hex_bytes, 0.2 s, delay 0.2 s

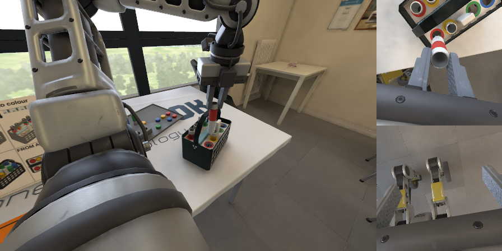R 369 144 -91, 0 100 0, 53 0 -85, 110. L 77 165 334, -3 99 17, 99 0 15, 23. Base. Head 58 36. Camera 1192, 0 59 81, 100 0 0

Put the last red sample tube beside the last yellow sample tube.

8008008008008008000007E4803892800800800FFF800800800800800
